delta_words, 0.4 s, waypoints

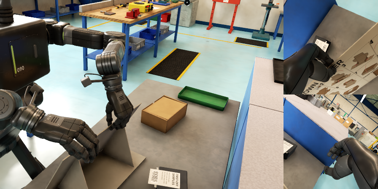R -109 438 506, 44 90 1, 89 -44 -13, 28, tips 15 26 124, 21 69 126, 4 68 126, -12 69 122, -27 70 109. L -64 518 746, -23 95 20, -72 -31 62, 0, tips 16 -37 123, 21 -50 125, 4 -49 124, -13 -47 121, -26 -48 109. Base. Camera 776, 4 46 89, 100 -8 0

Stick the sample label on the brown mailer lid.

R right 0 open 1t500499501l500499500 L left 1 away 53 tipaway 0t501475489i498520490m500504498r501503499l499500500
